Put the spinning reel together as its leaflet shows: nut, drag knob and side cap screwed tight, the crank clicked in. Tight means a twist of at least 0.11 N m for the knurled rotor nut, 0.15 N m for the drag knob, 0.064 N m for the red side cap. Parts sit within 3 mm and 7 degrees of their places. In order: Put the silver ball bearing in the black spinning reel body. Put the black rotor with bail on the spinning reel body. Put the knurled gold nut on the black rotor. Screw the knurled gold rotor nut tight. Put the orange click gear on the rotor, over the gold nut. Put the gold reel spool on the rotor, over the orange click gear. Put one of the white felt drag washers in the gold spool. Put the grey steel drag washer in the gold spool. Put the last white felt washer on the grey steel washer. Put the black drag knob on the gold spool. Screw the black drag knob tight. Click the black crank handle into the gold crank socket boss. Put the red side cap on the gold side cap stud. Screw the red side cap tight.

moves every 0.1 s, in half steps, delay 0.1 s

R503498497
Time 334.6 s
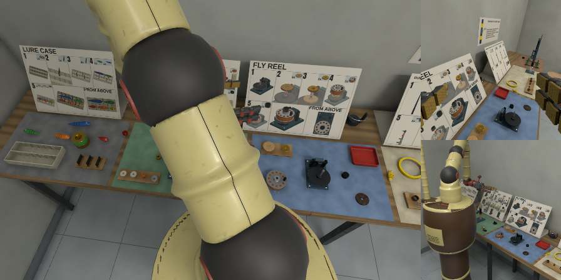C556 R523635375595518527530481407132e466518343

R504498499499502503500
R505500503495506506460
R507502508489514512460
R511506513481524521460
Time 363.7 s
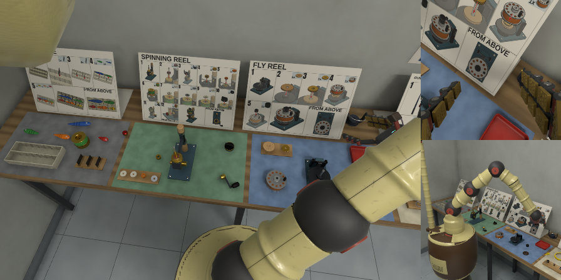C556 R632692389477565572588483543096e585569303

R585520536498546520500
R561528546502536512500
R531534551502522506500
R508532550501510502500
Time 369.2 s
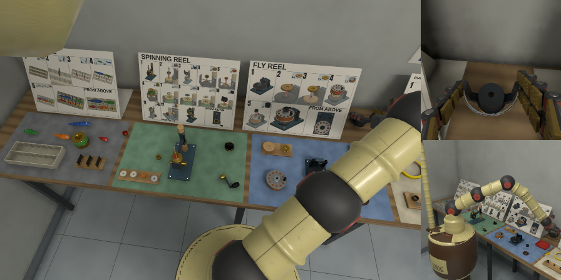C556 R654711419500564577600499501083e593593322

R497426417
R485424414
R468426420
R441432433
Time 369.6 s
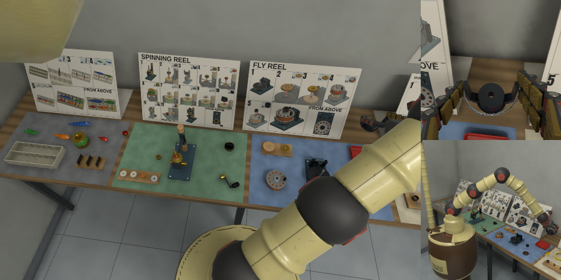C556 R653696403500564577600499501083e590578311

R418436446499500503500
R400442456498502501500
R389444462500502500500
R385446463
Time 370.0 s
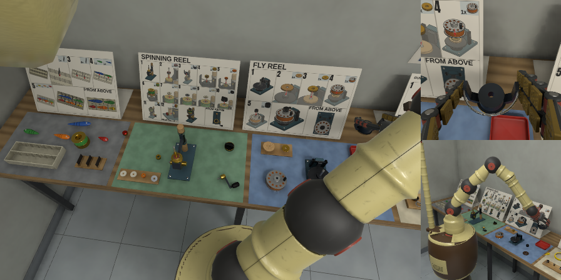C556 R636683392502564577600499499083e577562302

R385444463501500502500
R385444463499500503500
R386446465499502503500
R395450468
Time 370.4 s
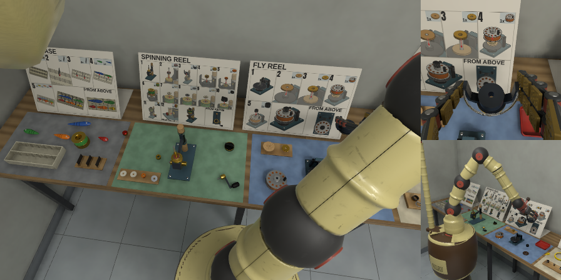C556 R613672384503564577600499497083e558547294

R409458470501500502500
R434470479
R460480486
R481490493
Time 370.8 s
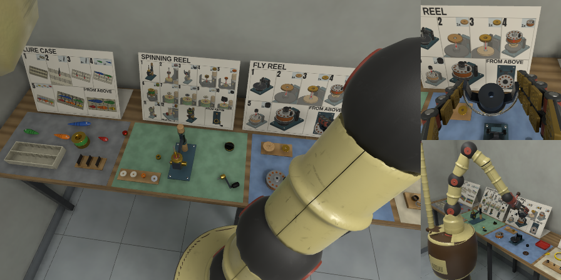C556 R596665379504564577600499496083e542539285

R493494498500500500500
hold
hold
R497494497
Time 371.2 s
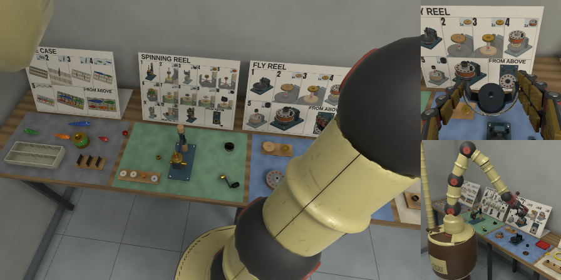C556 R595664379503564577600500496083e540539284

hold
B500502500
B501507500
B501515500
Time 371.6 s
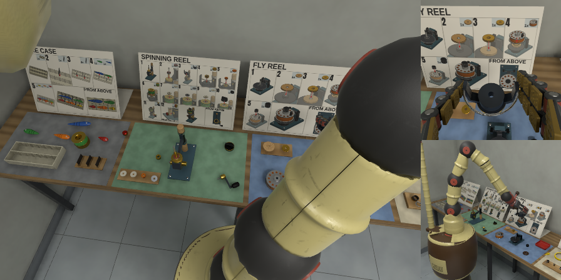C556 R595664379503564577600500496083e539538284

B502524500
B503532500
B504540500
B504547500
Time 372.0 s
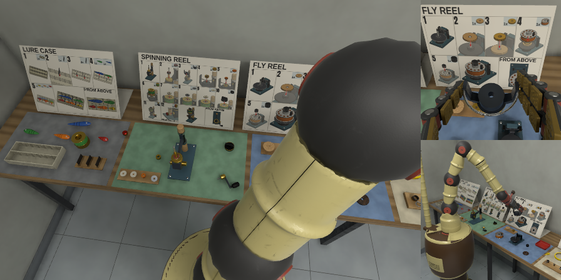C556 R583664378503564577600499496083e529538283

B505553500
B506559499
B506564499
B506568500
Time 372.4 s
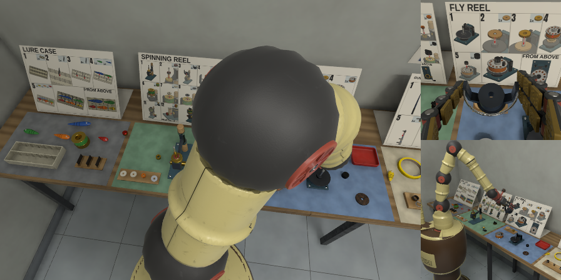C556 R561664376503564577600500496083e508538281

B506571500
B507573500
B507573500
B507573500
